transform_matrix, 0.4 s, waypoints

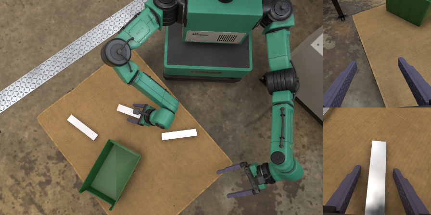R 416 -332 164, -20 -64 -74, -95 31 0, 62. L 691 55 305, 33 -71 -62, -91 -42 0, 80. Camera 569 -190 1172, -18 -1 -98, -5 100 0
right matrix: -0.230 -0.952 -0.203 0.416 -0.708 0.306 -0.636 -0.332 0.668 -0.002 -0.744 0.164; gripper: 0.062
left matrix: 0.261 -0.906 0.332 0.691 -0.558 -0.422 -0.714 0.055 0.787 0.001 -0.617 0.305; gripper: 0.080

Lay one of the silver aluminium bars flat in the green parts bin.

right matrix: -0.228 -0.952 -0.203 0.415 -0.708 0.306 -0.636 -0.332 0.668 -0.001 -0.744 0.164; gripper: 0.022
left matrix: 0.261 -0.906 0.331 0.691 -0.559 -0.422 -0.714 0.055 0.787 0.002 -0.617 0.305
